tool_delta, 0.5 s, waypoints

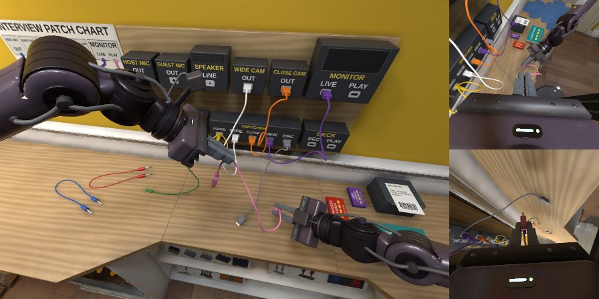R 155 520 282, -60 53 61, -36 50 -79, 11. L 6 289 278, 74 67 6, 8 0 -100, 2. Base. Head -2 44. Camera 657, 0 70 72, 100 0 0

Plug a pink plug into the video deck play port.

R551421425537489442489 L491509572497500503498 B500500500
